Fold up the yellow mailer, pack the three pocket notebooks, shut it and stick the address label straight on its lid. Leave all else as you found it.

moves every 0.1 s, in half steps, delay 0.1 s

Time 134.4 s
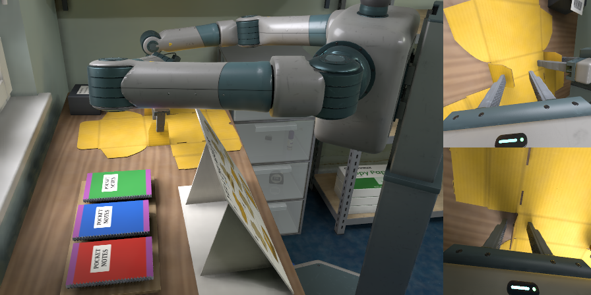C530 R440680611500600502521502402053e524603623 L448666571488586550482449584062e444587455

L499546508497500500492
L498540501
L499530498
R506504498 L501502492500500500500
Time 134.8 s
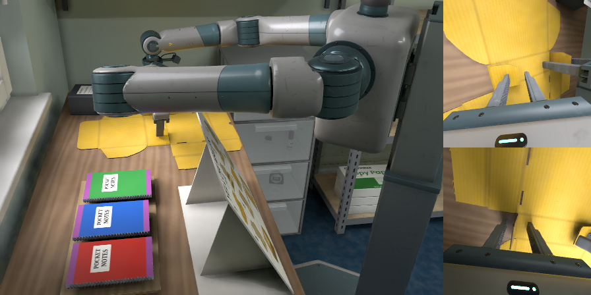C530 R440680611500600502521502402053e524603623 L448674572489587549482450585039e444592458

R505488496500500500500 L502472483
R505464496483500496500 L508452465493500498500
R503438495462500492503 L516438448485500497510
R503418497449500488503 L522450433479500497500
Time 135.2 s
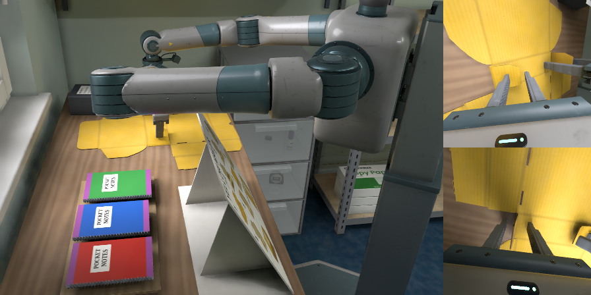C530 R440679611501600500521500402054e524603623 L448672570489587548482451585040e444591456

R507420496443500487494 L528468430476500496500e497450484
R527444498456500490500 L545486450481500495500
R554466500473500496487 L565494478485500497510
R585488500492500499500 L595500489485500497500
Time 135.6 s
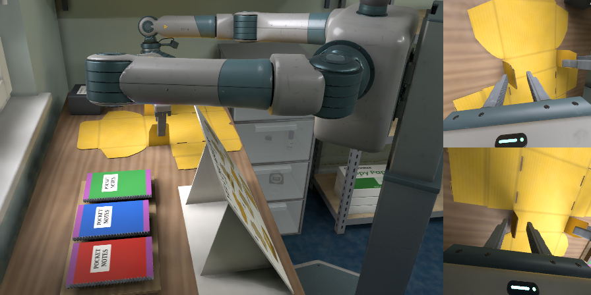C530 R441667611507596473520472406051e522599621 L451666560491592538481460590050e444582453

R605502502504500502483 L614502484482500497524
R603516496517500504500 L615510454475500495500e504484543
R590530490528500506483 L605518424471500493520e503482529
R577540486535500508500e560522544 L596528400468500493500
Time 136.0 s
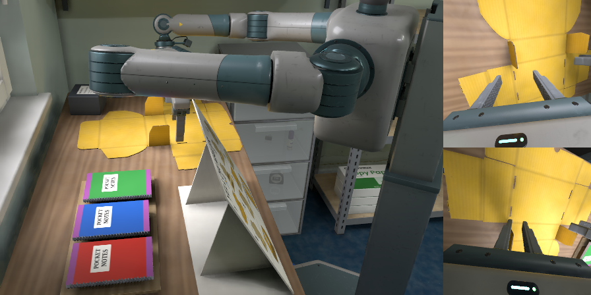C530 R456667611506596474520473406014e539602638 L469667556493596528480471594097e444579461

R569542487540500508491 L587536389467500491507
R558536491536500509500 L571542400471500493500
R546530493529500507500 L552544418478500495500
R529518494518500503500 L531532446486500496500
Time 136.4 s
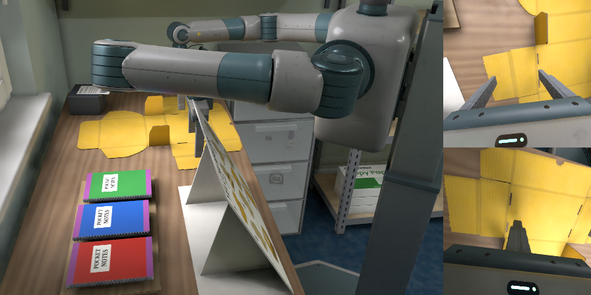C530 R466674609501600494521494402000e546604643 L482673540496599512479487597112e444580462

R516510494
L507508486
hold
hold
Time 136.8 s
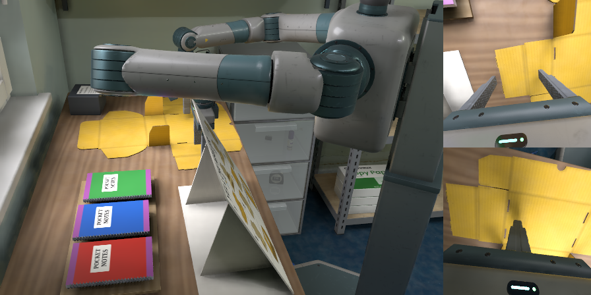C530 R469676609500600500521500402000e547605643 L484676536498600508479492597112e444581461

hold
R503518500 L497516500498502501500
R501536502 L494530499497502500500
R501542502500502500500 L494532508497502500500
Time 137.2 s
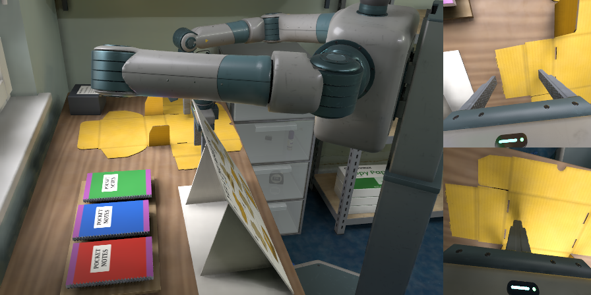C530 R469678609501600500521500402000e547606643 L484678535498600507479493598112e444583462

R500532500 L493520516
R500520500 L493508524
L492506528503502503500
R500520500500500500500 L490502526502500512500
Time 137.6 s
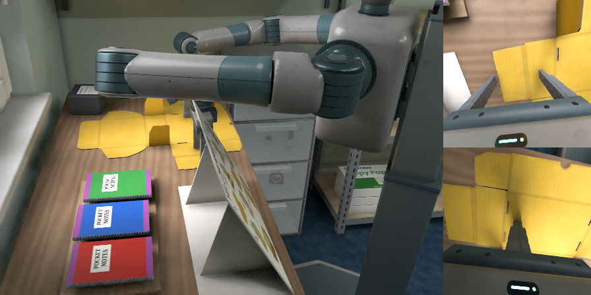C530 R469680609500600500520500402000e547607642 L483680537498600504480495598113e445584464

L492498519500498526500
L495494512501498538500
R503520500 L496488508503498547500e517476577
L495478509509496549500
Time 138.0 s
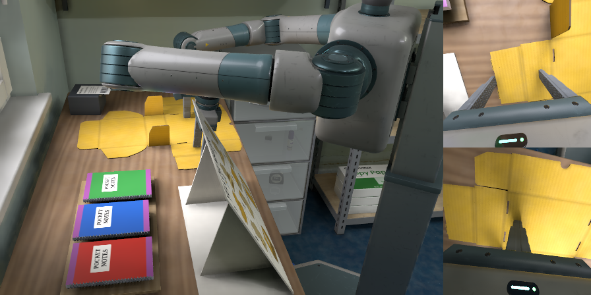C530 R469680609500600501520500402000e547607642 L483679538486599502480495598113e446583471

L495464509518494547500
L496446511532494539500
L497434513541496528500
L496432517549498519500
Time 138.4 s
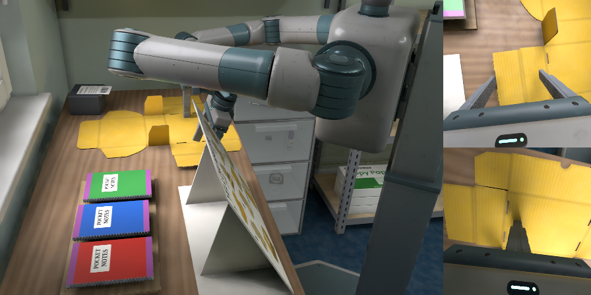C530 R468680609500600500520500402000e547607642 L482674539463592509480482596114e448579481

R503520497 L495434522551500512500
L493440526539504497500
L494446531520510481469e486458423
L491454533500514466500
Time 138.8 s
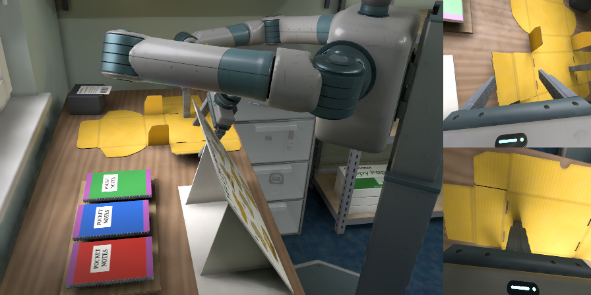C530 R468680610500600501520501402000e547607642 L482665541460587530482460590112e446578474

L491460539485514460460
L492468540476512458465
L495472538471510459460
L498478523478508464468
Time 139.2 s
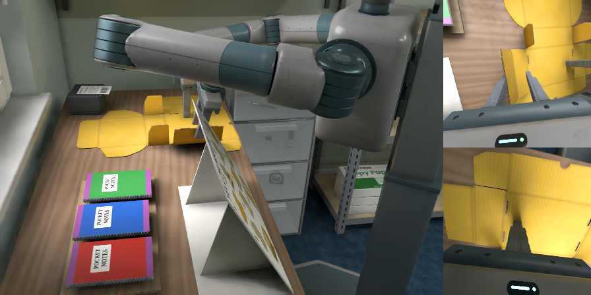C530 R468680610500600501520501402000e547607642 L480660546480595524481472594035e446568466

L501488504486506470468
L503500487485502479500
L505514478476500483500
L505524475464500488500
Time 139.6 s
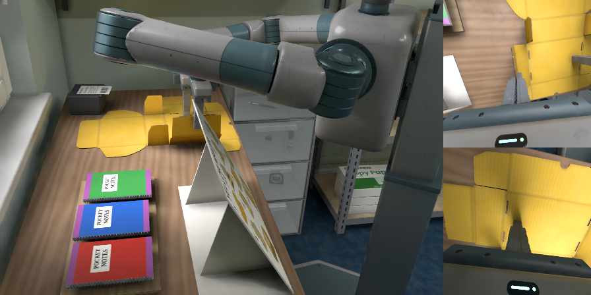C530 R468680609500600501520501402000e547607642 L480658547494599514480485597002e446565466

L508534475456500487500
L508544478450500487500
L506552482447500486500
L504556489446498488500
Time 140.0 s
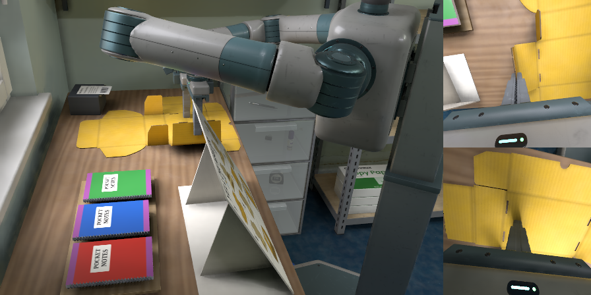C530 R468680609500600500520500402000e547607642 L481663545500600493480507598002e448567475

L503554497451498488500
L497544518475498495500
L492534540504500502532e511524532
L487528563529500507500e499514498
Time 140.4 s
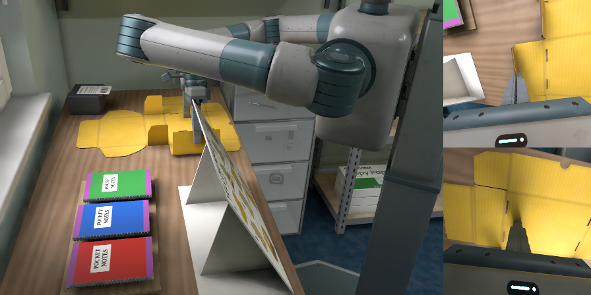C530 R468680609500600500520500402000e547607642 L481671545505595470481530593002e452574490

L483526576542500510540e494510487
L487530565543500508520
L489534550540500508513
L494536534531500506500
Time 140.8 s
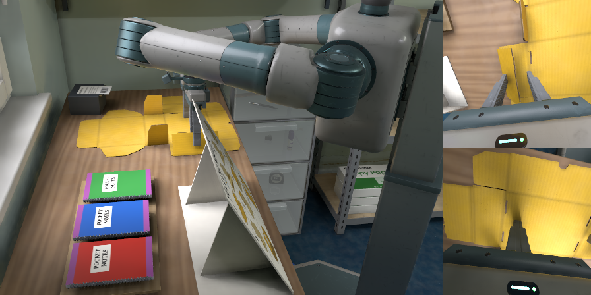C530 R468680609500600500520501402000e547607642 L479676555501599489481511597057e452576489

R504516499 L498534517
R503504497 L501524507
R501488504499500498537
R495474541496500498500 L501512502
